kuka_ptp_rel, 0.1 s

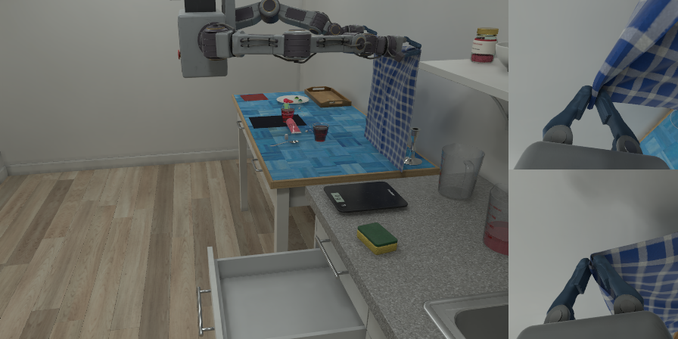R joints 91 31 85 55 5 23 6, 715 -251 1322, 99 0 -11, -11 0 -99, 2. L joints 110 -3 33 48 19 25 -111, 711 107 1324, 99 1 -11, -11 0 -99, 2. Torso joints 686. Base. Camera -44 -1637 1546, 13 90 -41, 99 -15 -1

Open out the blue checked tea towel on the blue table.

R: GRIP(0.0)
L: GRIP(0.0)
